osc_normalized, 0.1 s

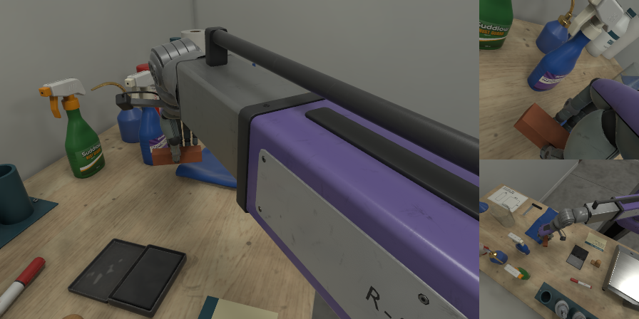R 584 -498 92, 0 0 -100, 54 -84 0, 22, tips 17 27 122, 22 64 123, 4 64 123, -12 63 120, -28 61 108. Camera 278 4 405, 27 -82 -50, -95 -31 -1

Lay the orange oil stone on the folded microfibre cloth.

[-0.078, -0.074, 0.002, 0.000, 0.001, -0.114, 0.86, 0.000, 0.000, 0.000, 0.000, 0.000, 0.000, 0.000, 0.000, 0.000, 0.000, 0.000, 0.000, 0.000, 0.000, 0.000]
